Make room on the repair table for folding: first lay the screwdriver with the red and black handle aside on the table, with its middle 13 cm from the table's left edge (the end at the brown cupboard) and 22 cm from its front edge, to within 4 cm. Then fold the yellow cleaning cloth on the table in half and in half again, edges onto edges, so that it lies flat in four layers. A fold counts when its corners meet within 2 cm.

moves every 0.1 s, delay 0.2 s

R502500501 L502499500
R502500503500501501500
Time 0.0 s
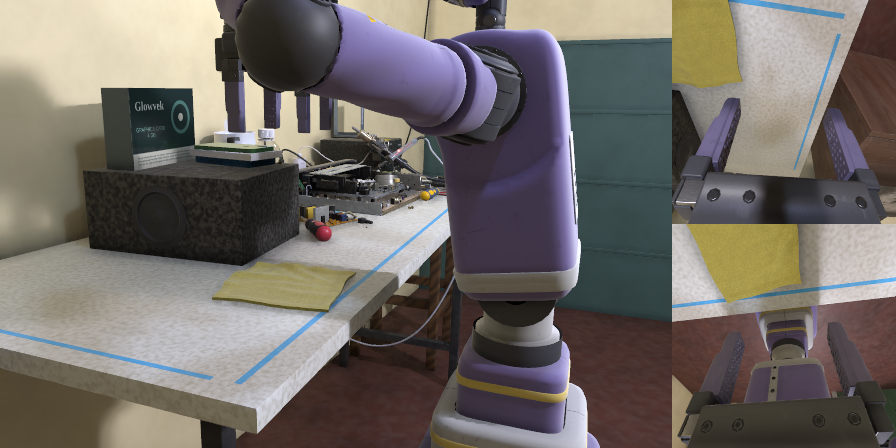C513 R493519478500600500539500592068e521496519 L478514416500600500461500408068e492493369

R504501507501503502500e505498506
R505503511501504502500e509496510
R506504513501505502497e512495512
R506505515501506503500e514494513
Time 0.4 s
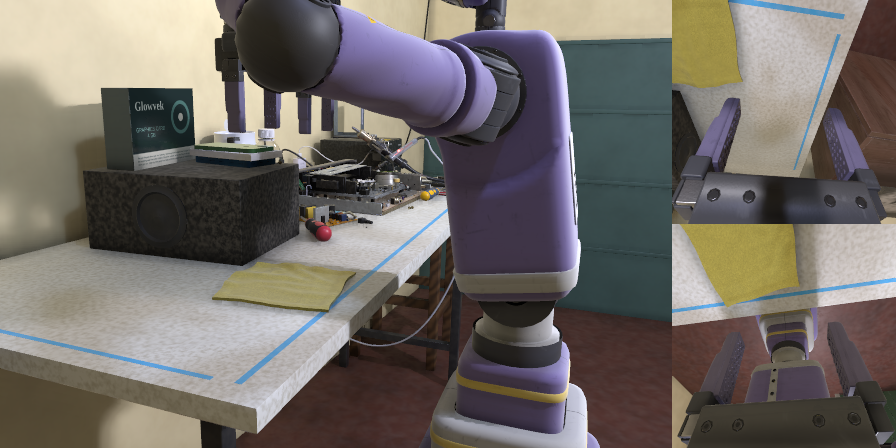C513 R493520480498600501543500591068e523495522 L478514416500600500461500408068e492493369

R506507518502508504496e517495515
R507509523503510504500e520495516 L501500501
R507510527503511504500e524494517
R507513530503512505500e525498517
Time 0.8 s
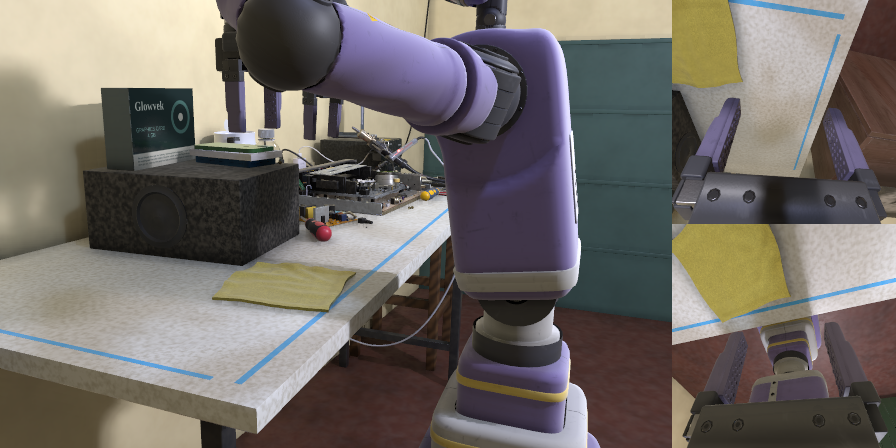C513 R495523488493600505553500585063e531492529 L478514416500600500461500408068e492493369

R507516533504513505496e524506516
R507519535505514505500 L502499500
R506520536505515505500
R505521534505515505500
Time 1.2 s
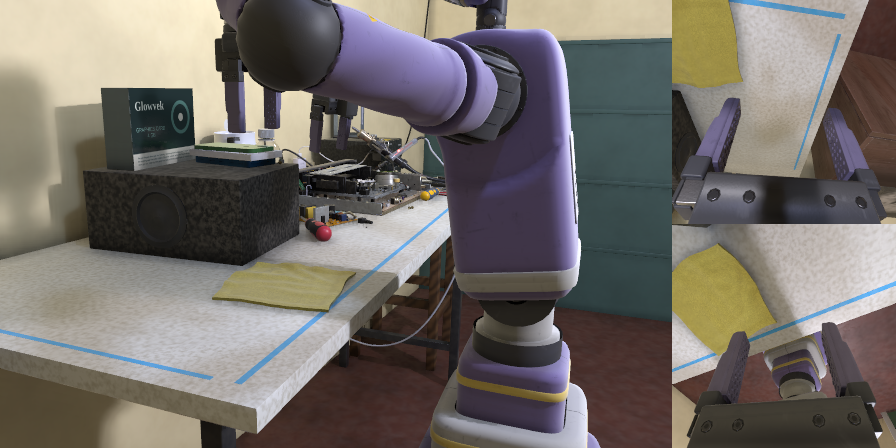C513 R498531503487598512569500573059e542494536 L478515416500600500461500408068e492493369

R503522533505514505497
R501523531506514504500
R501523529506513503500
R500520526505511503500
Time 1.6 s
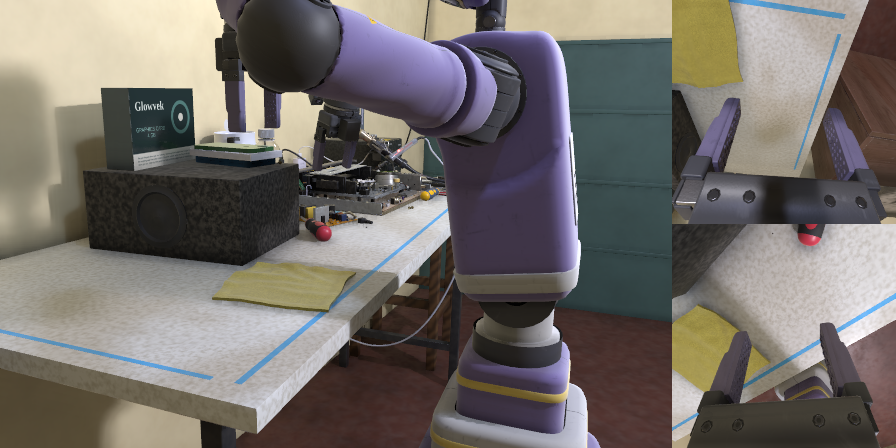C513 R498541517484596522583501556056e551500540 L478514416500600500461500408068e492493369

R499518522504510502500
R499516518504508502500
R499513514503507502503
R499510512503506501500
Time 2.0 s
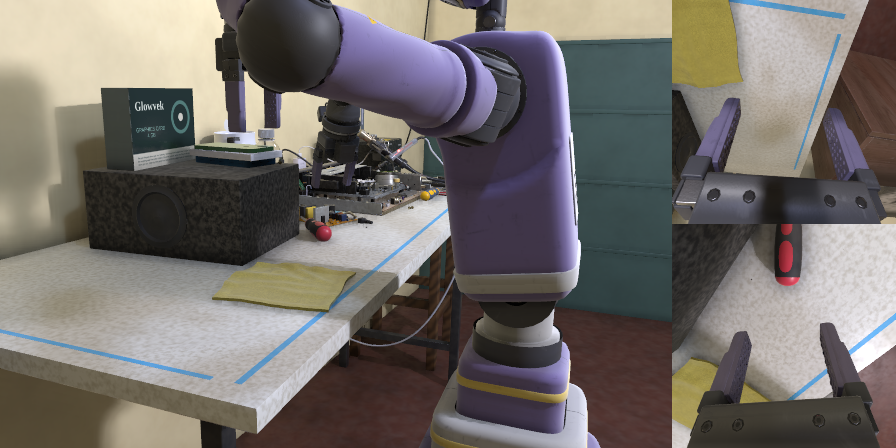C513 R498549527485594531590500543056e553504541 L478514416500600500461500408068e492493369

R499509511503505501500
R499506506501503501495
R500502502
hold
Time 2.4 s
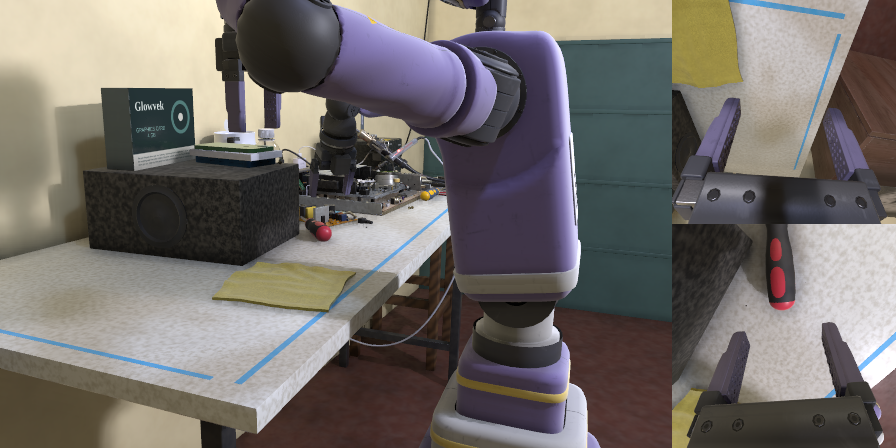C513 R497554532486593535593501536059e553505541 L478514416500600500461500408068e492493369

hold
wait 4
R502499499
hold
hold
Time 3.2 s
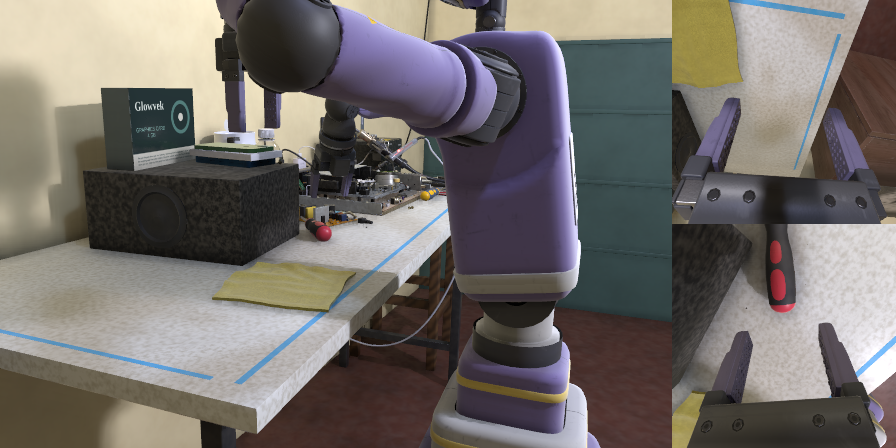C513 R497554532486593535593501536054e554505541 L478514416500600500461500408068e492493369

hold
R500503501
R500508503501501500503
R499514504
R497519505500501500495e494504498
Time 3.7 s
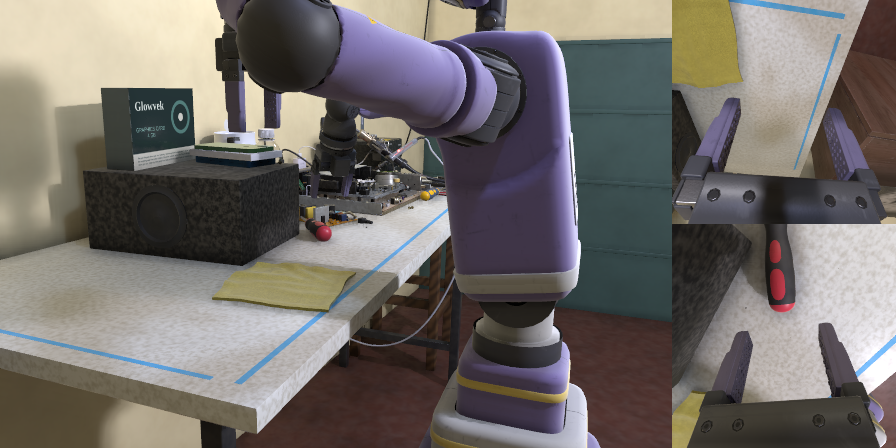C513 R497555532486593535593501536054e553506541 L478514416500600500461500408068e492493369

R497521506500502500500
R497520506
R497516505500501500500
R498511503
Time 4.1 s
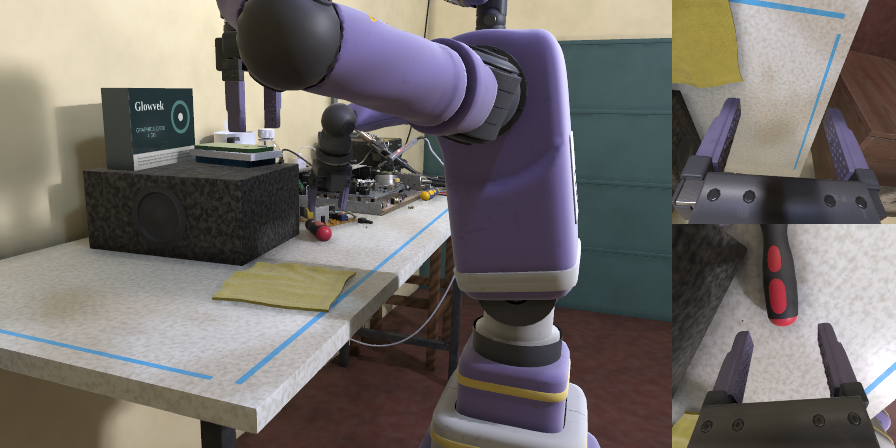C513 R495563535488593536594500533052e551509541 L478514416500600500461500408068e492493369

R500505501
hold
hold
R501500500
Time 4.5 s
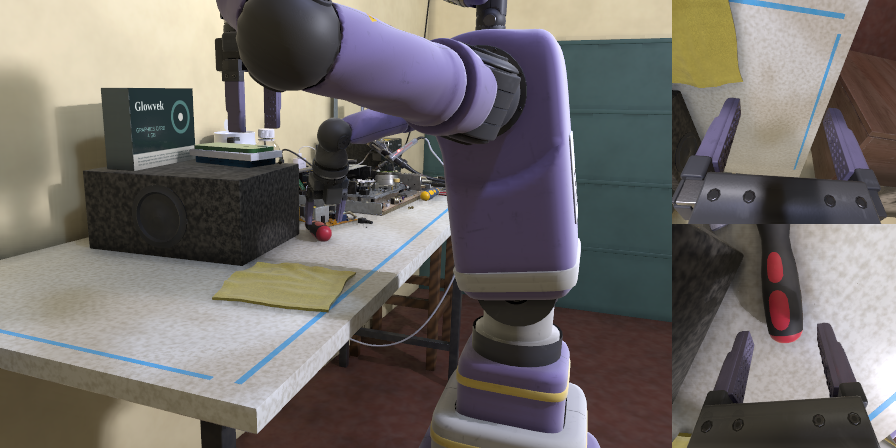C513 R494568536488593536595500533052e551510540 L478514416500600500461500408068e492493369

R501501500
R501501501
R501502501
R501503501
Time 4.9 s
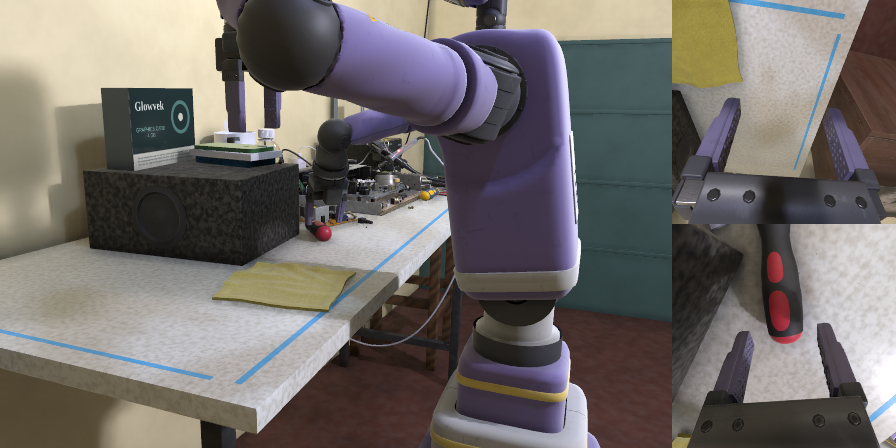C513 R494568536488593536594500533052e551510540 L478514416500600500461500408068e492493369

R500504501
R500504501
R500504501500500501500
R500504502
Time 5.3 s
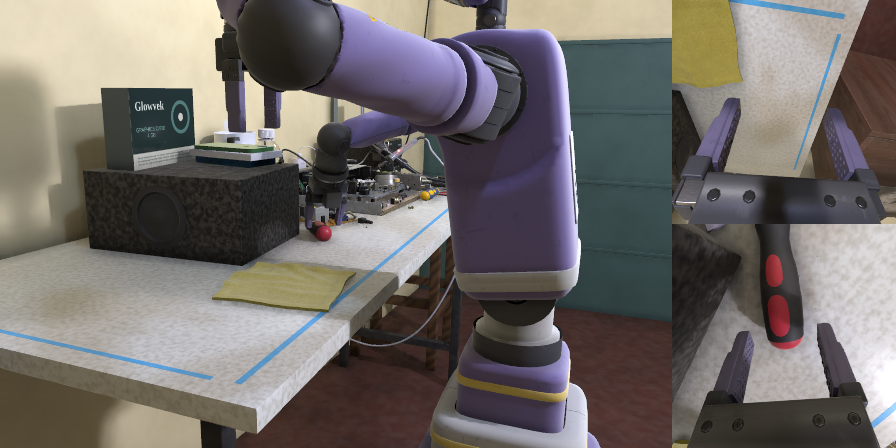C513 R494570537488593536595500533052e550511540 L478514416500600500461500408068e492493369

R501504502
R501504501
R500504501
R500504502
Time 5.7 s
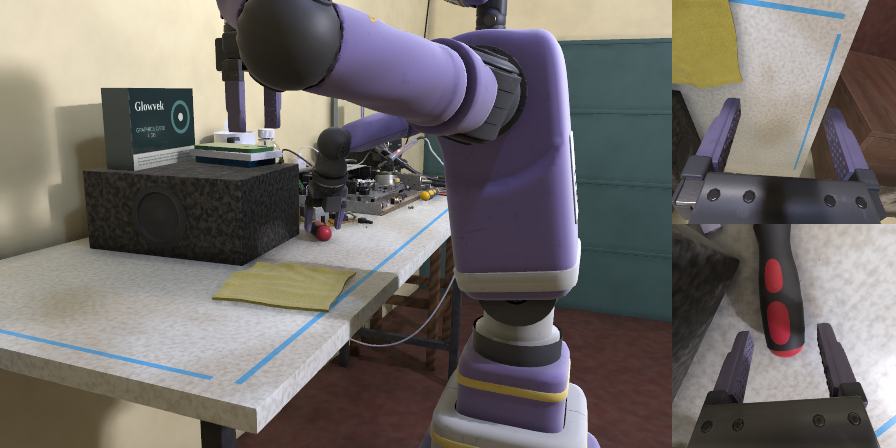C513 R494572538487593536595500533052e550512540 L478514416500600500461500408068e492493369

R500505502
R501505501
R501503500
R501502501
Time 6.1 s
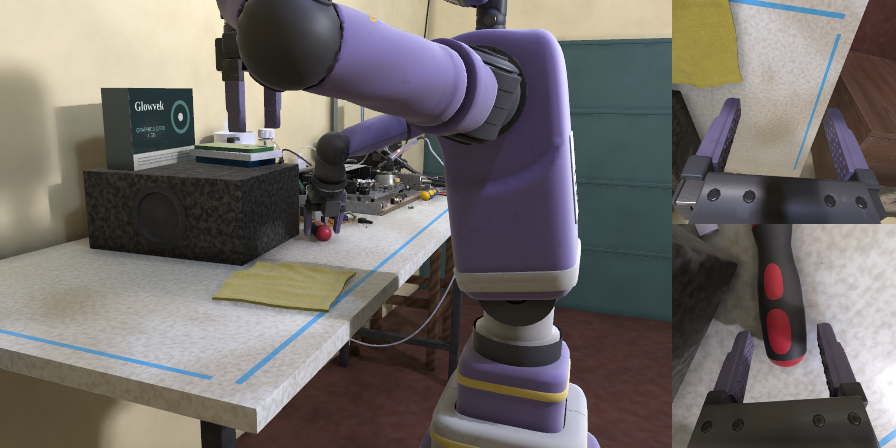C513 R493575539487593536595500533052e550513540 L478514416500600500461500408068e492493369

R501502501
R501502500
hold
R501499500
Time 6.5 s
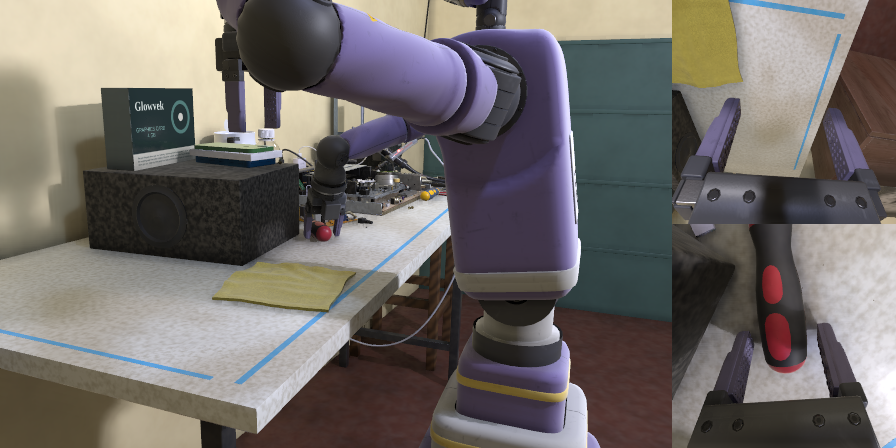C513 R493576539487593536595501533052e550514540 L478514416500600500461500408068e492493369

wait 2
R501499500500500500460
R501499500500500500460
R501499499500500501460
R501500499500500501460
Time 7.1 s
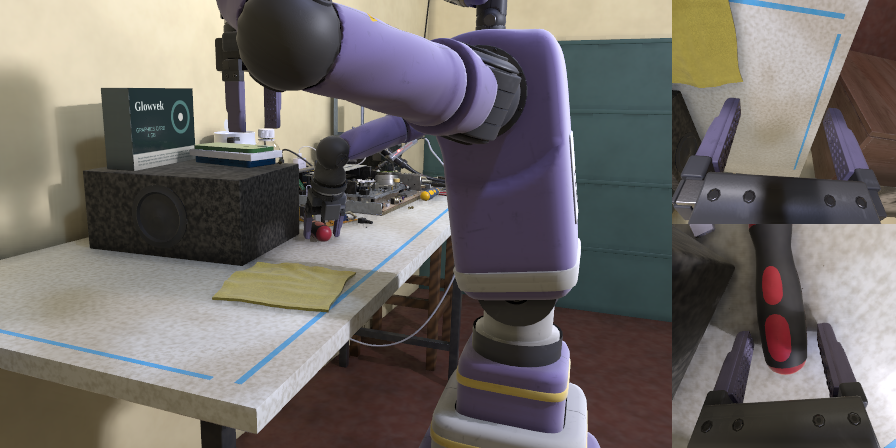C513 R493576539487593536595500533042e550514540 L478514416500600500461500408068e492493369

R501500500500500500490
R501500500500500500490
R501500500500500500490
hold
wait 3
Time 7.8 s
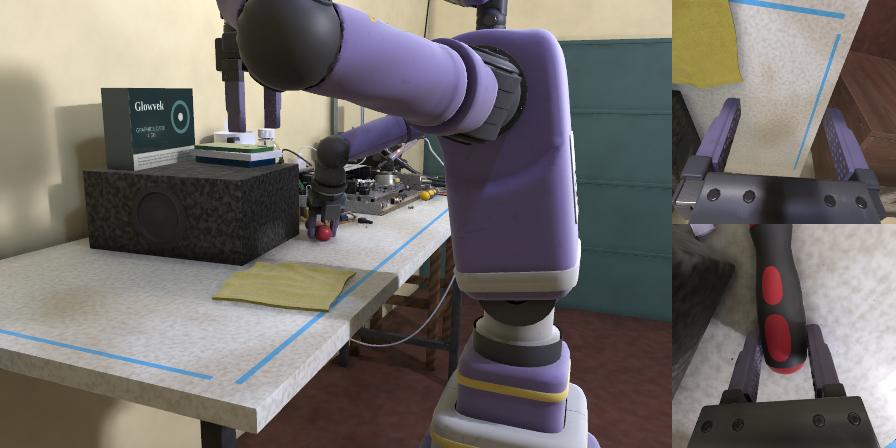C513 R493576539487593536595501533035e550514540 L478514416500600500461500408068e492493369

R501494499
R501489498
R502487497
R502487497
R502488497
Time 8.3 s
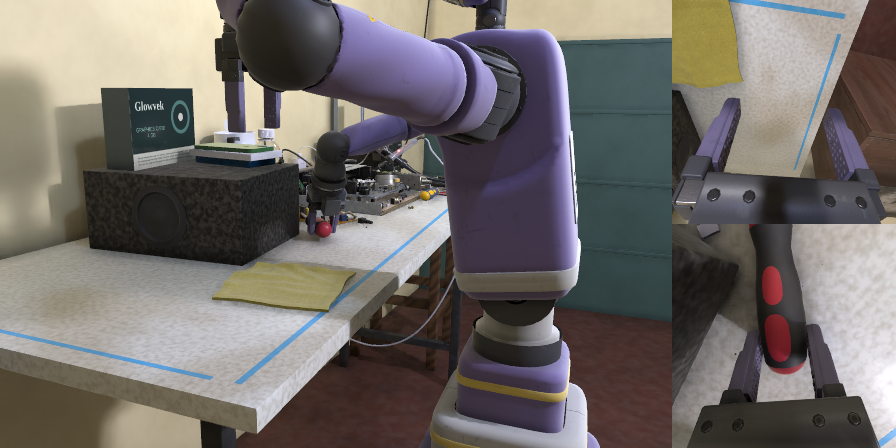C513 R493572538487593535595501533035e551512540 L478514416500600500461500408068e492493369

R503490497
R503492496
R503493495
R504493493
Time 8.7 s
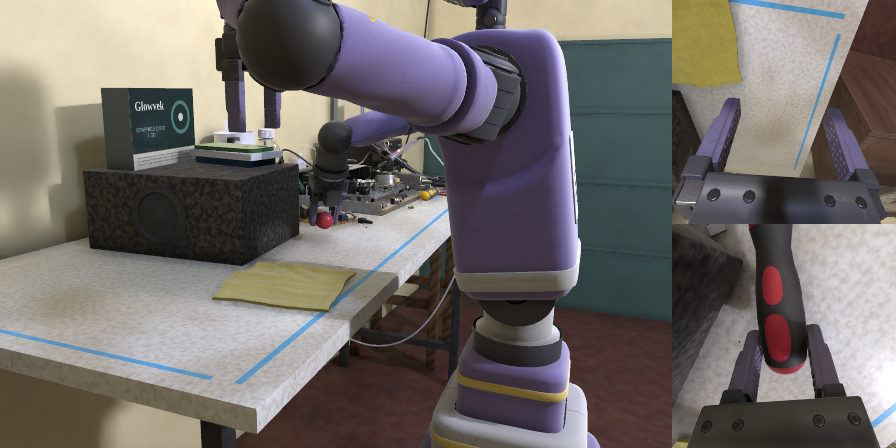C513 R494568537487593535594501533035e551511540 L478514416500600500461500408068e492493369

R505494491
R506494489
R507494487
R508494484e496496499
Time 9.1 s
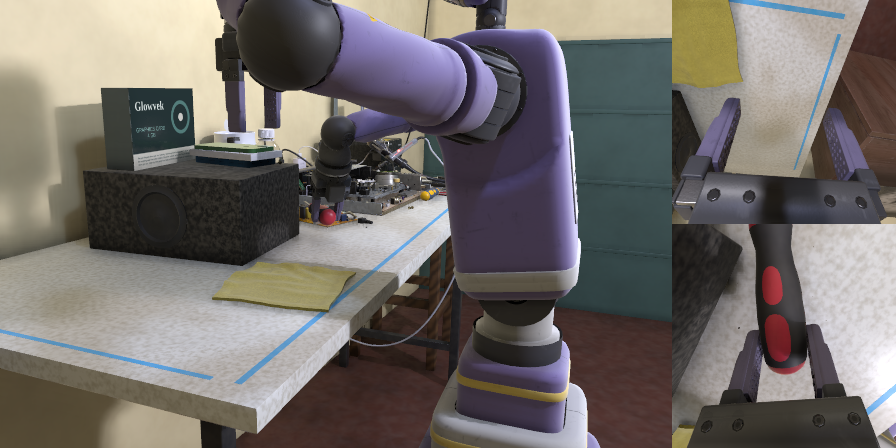C513 R496566533487593536595501533035e552510541 L478514416500600500461500408068e492493369

R509495482
R510495480
R510495478
R509496476
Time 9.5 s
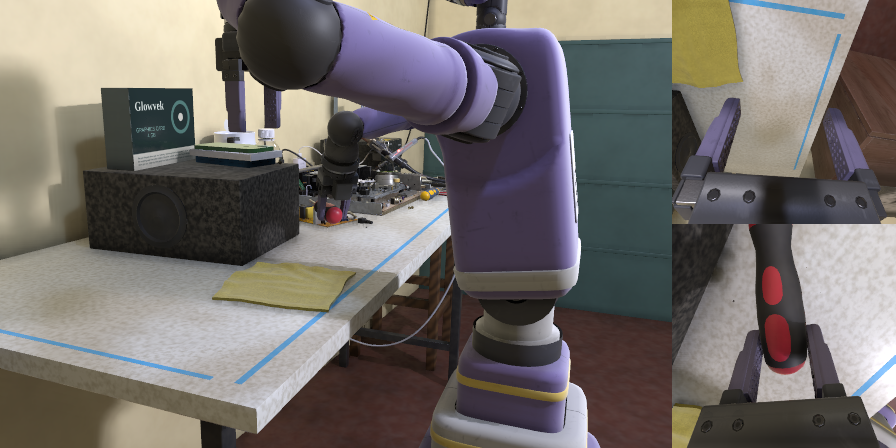C513 R499564526487592536594501533035e551509540 L478514416500600500461500408068e492492369

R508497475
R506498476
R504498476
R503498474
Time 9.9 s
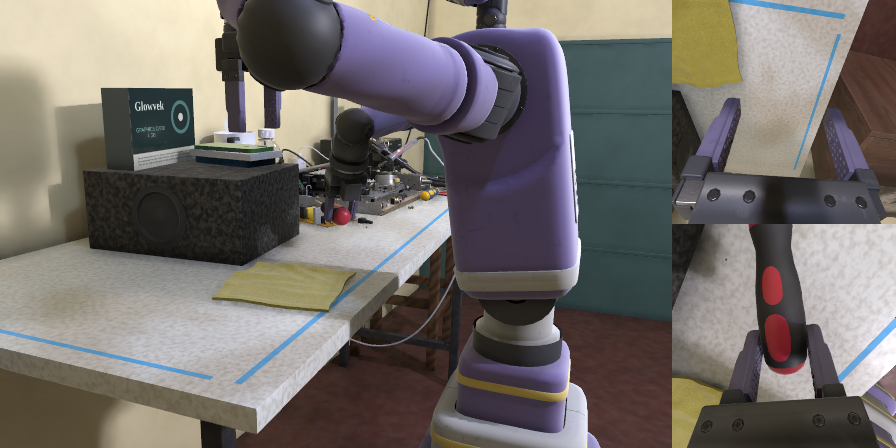C513 R502562515487592536595501533035e547510539 L478514416500600500461500408068e492492369

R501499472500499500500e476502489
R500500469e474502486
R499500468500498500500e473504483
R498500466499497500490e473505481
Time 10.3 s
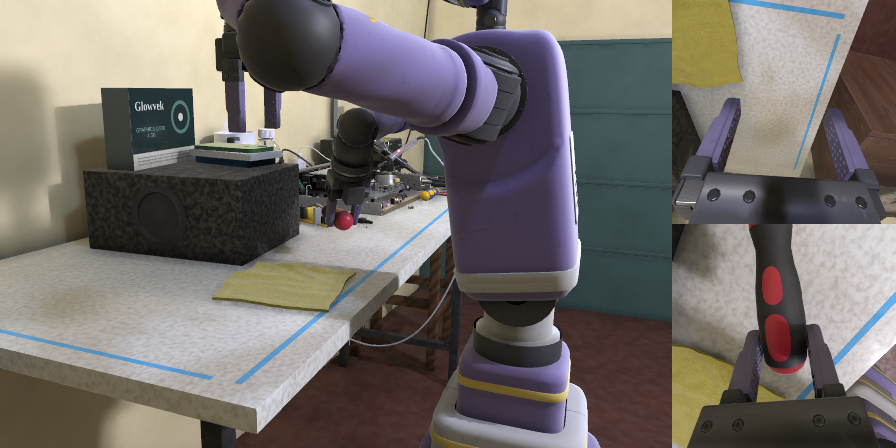C513 R503562503487592536594501533028e537511534 L478514416500600500461500408068e492493369

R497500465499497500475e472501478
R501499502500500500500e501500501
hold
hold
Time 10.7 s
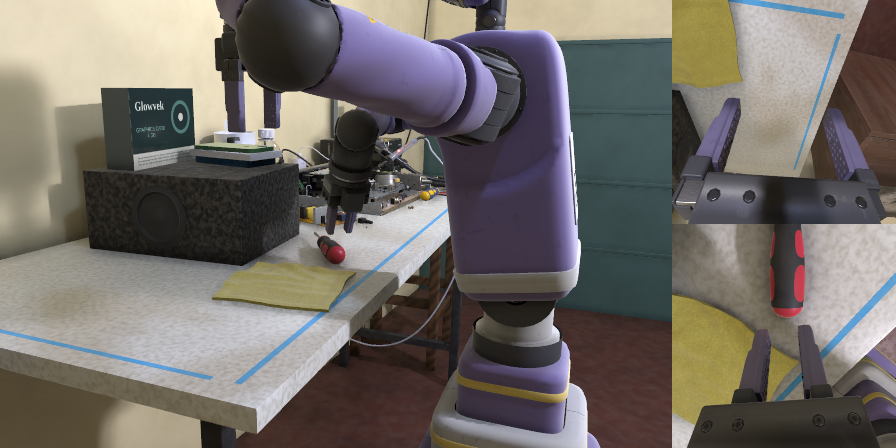C513 R502562493486592536593500536008e529512529 L477515416500600500461500408068e492493369

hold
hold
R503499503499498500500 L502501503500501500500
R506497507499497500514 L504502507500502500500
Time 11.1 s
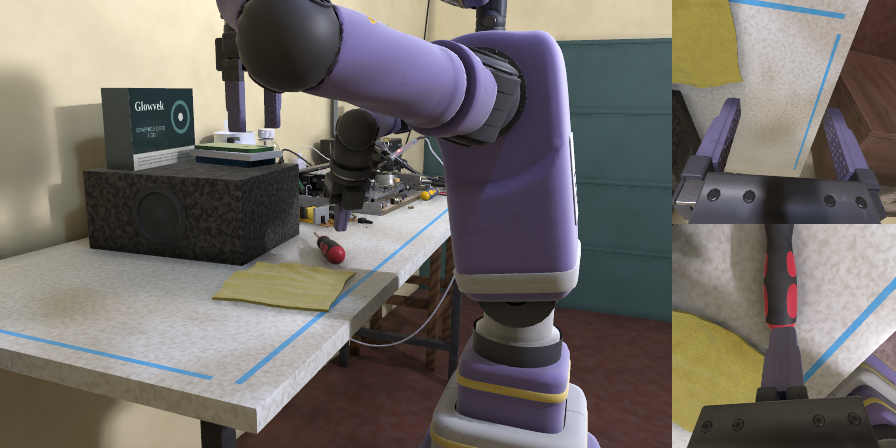C513 R502562496486592536594501535000e531512530 L478514416500600500461500408068e492493369

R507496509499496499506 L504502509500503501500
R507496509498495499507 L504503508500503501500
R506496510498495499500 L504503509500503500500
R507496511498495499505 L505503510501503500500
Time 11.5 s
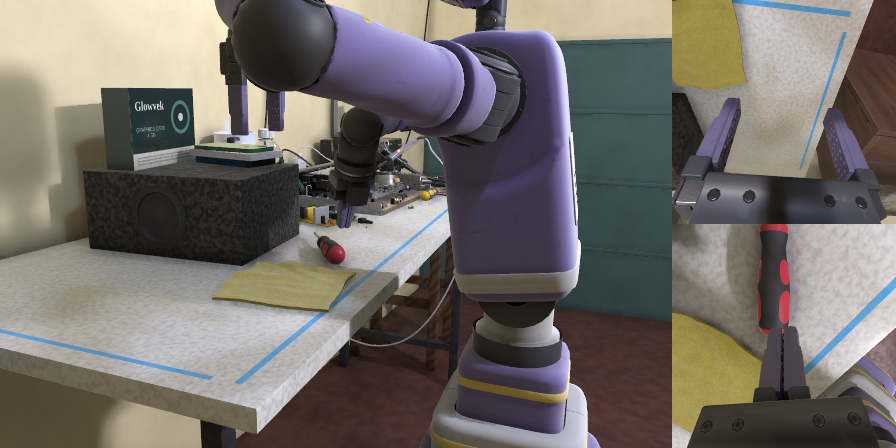C513 R504561499485593532591501541004e536511534 L478516419499600500458499409068e491493371

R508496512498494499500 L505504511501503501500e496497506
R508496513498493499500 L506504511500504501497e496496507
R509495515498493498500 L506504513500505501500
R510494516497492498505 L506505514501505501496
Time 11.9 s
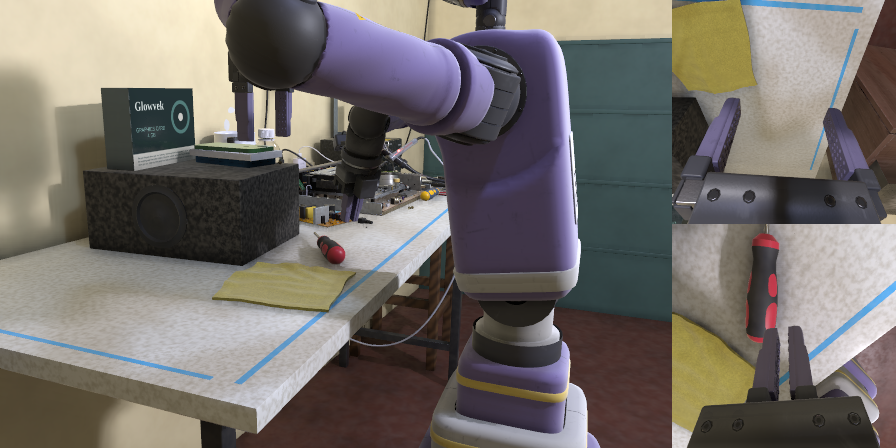C513 R507559504483595528587501550007e545509538 L480518424498600500453499412068e489492373

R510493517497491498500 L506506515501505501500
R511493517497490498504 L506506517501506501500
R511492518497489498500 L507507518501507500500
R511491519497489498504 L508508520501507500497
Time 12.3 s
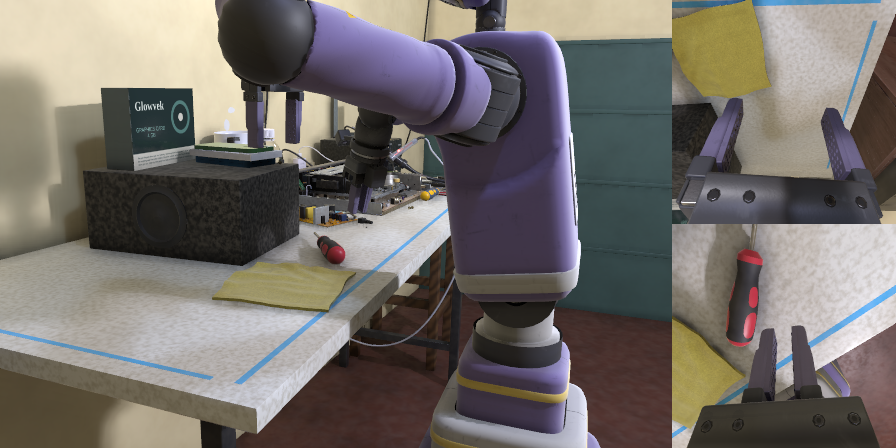C513 R511557512483596521579501561016e558507542 L482521431497600501446499416064e486491378

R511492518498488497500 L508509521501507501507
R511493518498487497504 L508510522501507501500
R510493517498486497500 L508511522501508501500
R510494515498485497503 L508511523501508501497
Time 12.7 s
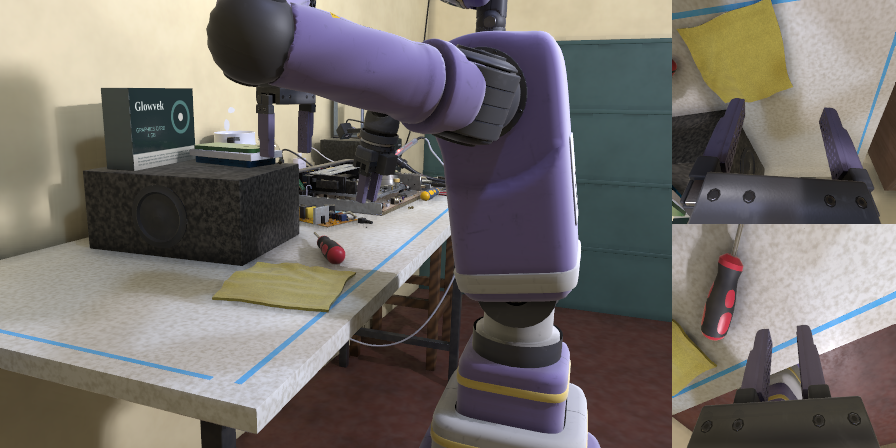C513 R516553520483598514567501575024e571505543 L485525440497600502437500422061e482491386

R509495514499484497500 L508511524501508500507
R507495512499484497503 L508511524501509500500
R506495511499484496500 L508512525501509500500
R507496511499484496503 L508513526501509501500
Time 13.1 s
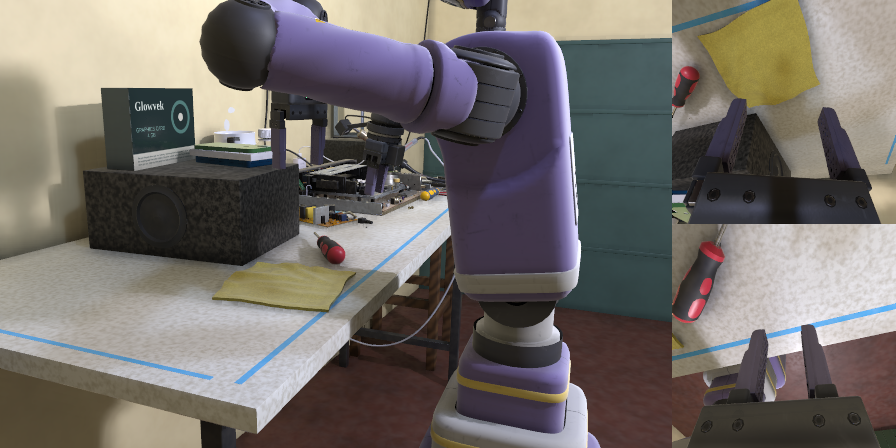C513 R519551527485599507547501588030e579504542 L488530451497600503427500431058e479493396

R507496511499484497500 L509513526500509501500
R506495510500483497503 L509513525500508500500
R505495509500483497500 L508514524501508500503e500505526
R505496509500484497500 L507514524501508500497e501505525
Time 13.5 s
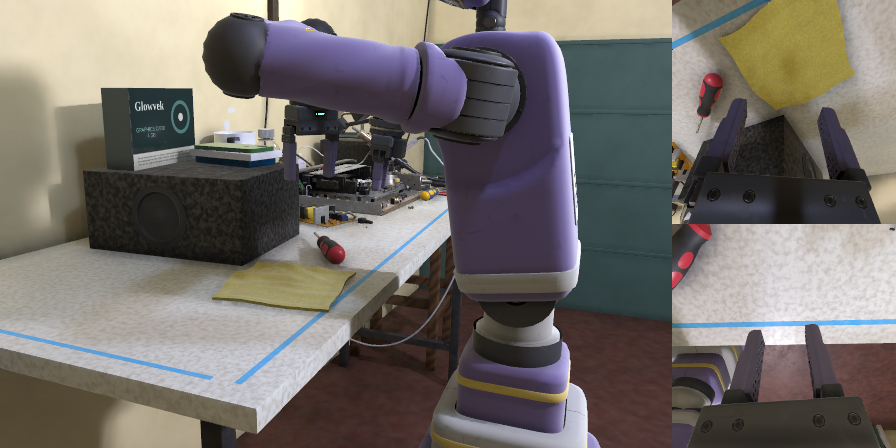C513 R522549532489599502523500597036e582504541 L492536463497600503419499441058e477495409

R506496508500485498500 L506514523501508500500
R505497507500485498505 L506513523501508500500
R505497506500485497500 L505511522501507500500
R504497505500486497500 L505511522501507500500
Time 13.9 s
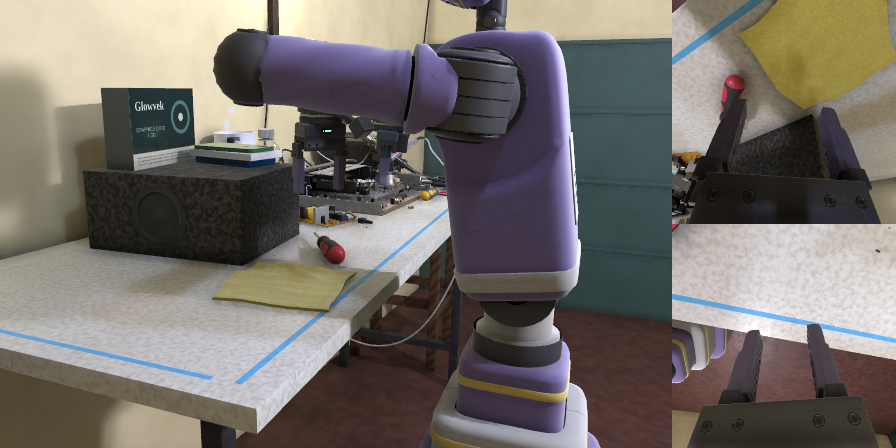C513 R524548537493600499500501600041e583504541 L494543474497600504412499452055e478498420

R503497504500487498500 L505511521501507500500
R503498503501487499504 L504511520500506500500
R503498502501488499500 L503509517500505501500
R502498502501489499500 L503508515501505501503
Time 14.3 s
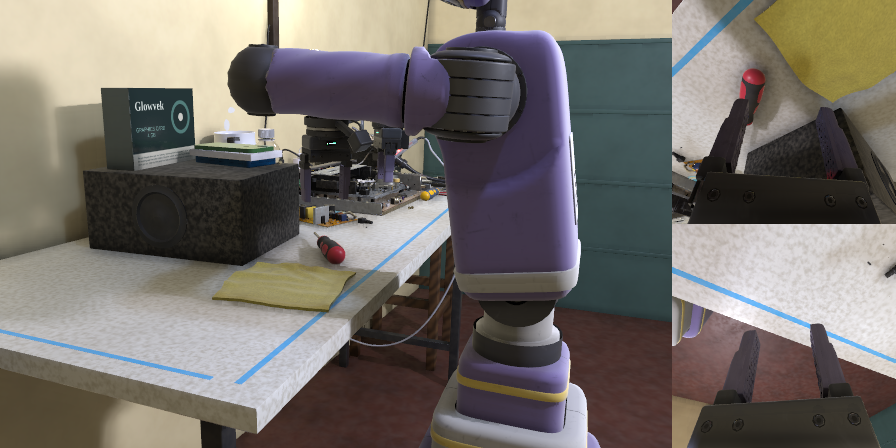C513 R525547539496600498479501598045e583504541 L496548484498600504408500461055e480501429

R502498501501490499500 L503508514501505500500
R502498501500491499500 L503507513501504500500
R501498501500492499500 L502506511501503500497
R501499500501493499503 L502505509500503500500
